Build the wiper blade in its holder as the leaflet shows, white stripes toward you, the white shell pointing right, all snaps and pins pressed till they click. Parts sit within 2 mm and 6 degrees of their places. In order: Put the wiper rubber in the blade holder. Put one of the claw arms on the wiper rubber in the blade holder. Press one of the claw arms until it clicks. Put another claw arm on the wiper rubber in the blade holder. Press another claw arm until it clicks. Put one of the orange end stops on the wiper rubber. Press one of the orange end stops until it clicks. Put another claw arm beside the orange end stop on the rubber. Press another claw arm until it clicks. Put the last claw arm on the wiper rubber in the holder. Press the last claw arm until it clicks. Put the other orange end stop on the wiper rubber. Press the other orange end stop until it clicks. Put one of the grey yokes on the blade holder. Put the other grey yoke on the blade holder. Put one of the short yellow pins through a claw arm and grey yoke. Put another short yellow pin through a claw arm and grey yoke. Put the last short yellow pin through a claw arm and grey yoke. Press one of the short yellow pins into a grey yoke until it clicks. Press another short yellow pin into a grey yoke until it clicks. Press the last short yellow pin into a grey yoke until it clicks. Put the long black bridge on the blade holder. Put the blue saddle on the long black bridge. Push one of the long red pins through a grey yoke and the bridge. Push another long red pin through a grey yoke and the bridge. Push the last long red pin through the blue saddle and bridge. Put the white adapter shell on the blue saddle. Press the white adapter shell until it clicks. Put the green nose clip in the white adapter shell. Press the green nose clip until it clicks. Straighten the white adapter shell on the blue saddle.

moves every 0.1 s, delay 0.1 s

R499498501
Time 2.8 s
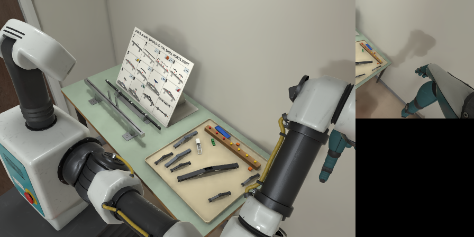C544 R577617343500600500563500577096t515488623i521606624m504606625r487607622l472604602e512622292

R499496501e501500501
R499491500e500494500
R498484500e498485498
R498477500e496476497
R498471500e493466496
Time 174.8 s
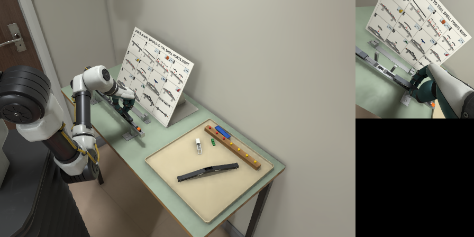C544 R444703477495600496574507567008t515536624i524559625m507558626r490543556l479539553e423682388

R499502500
R502503502500500500500
R503503502
R503501501499500501500
R501500500
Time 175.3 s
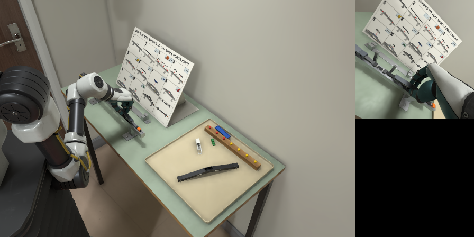C544 R444704477503600502574496567008t515535624i524559625m507558626r490543556l479539553e420683384

R499500500
R497500501
R498500500
hold
R500499499
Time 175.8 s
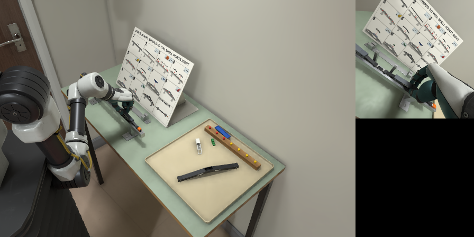C544 R444704477503600501574497567008t515535624i524559625m507558626r490543556l479539553e420683385

hold
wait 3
Rt500507498i500497499m500496498l500499501
Rt499500500i500499500m500499500l500500501
Rt500498500i500502500m500502500l500501500
Rt500496500i500505500m500505500l500501500
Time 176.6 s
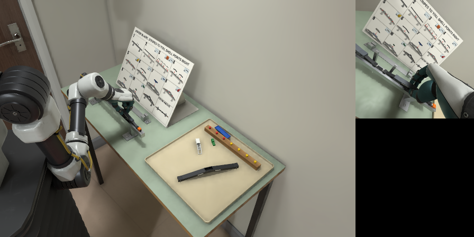C544 R445704477503600501574497567009t515534625i524559625m507558626r490543556l479539554e420683384

Rt500494500i500508500m500508500r500499502l500500501
Ri500506500r500496504
Ri500502500r500499505l500500502
Rm499500499r500499503
R499498500r500501504l501500502
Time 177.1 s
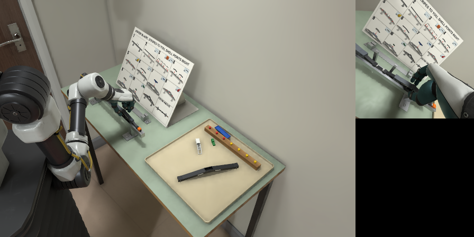C544 R445705477503600501574497567023t514528625i524566625m507566626r490541560l478539555e420683384

R499496500
R500492500500501500500r500501503l500500502
R502487500r500500502l500500502
R512483501500505500500
R527483500500510500500r500499501l500500502
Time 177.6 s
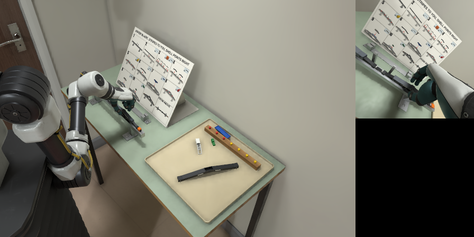C544 R445702477503600501575497566023t514528625i524566625m506565625r490542564l478539558e421683385

R543488499500515501500
R557494495500517501500r500499501
R565499491500517501500
R567502487500516500500
R567504484500515500500
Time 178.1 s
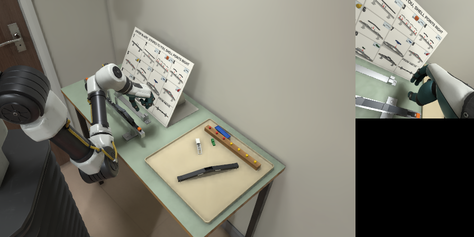C544 R467698476502600501588498548023t514528625i524566625m506565625r490540566l478539560e444678388

R567505482500514500500
R566505481500513500500
R566506480500512500500
R565507479500511500500
R565507478499511500500
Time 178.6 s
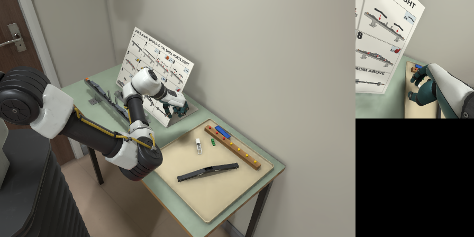C544 R500702467501600501597499526023t514528625i524566625m506565625r490540566l478539560e475659379

R565508477500512500500
R565508477500512500500
R563510477500512500500
R561511478500511499500
R554513479500510499500
